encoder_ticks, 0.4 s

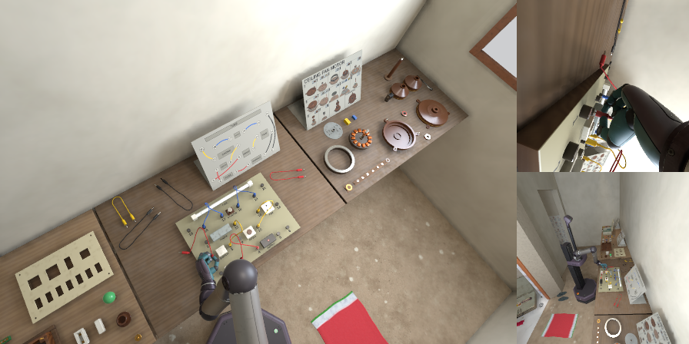R joints 4 70 23 121 19 -85 -91, 531 40 47, 60 -67 -44, 76 65 3, 0, tips 15 36 106, 19 56 108, 6 45 63, -10 43 56, -22 42 51. Torso joints 733. Base. Camera 355 14 1323, 35 -20 -91, -31 -95 9
2098,2840,2314,3421,2261,1085,1010,0,15,36,106,19,56,108,6,45,63,-10,43,56,-22,42,51,733,0,0,2048

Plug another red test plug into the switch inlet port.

2095,2854,2308,3414,2257,1084,1012,0,20,54,95,23,38,96,6,45,63,-11,44,56,-22,42,51,732,0,0,2048
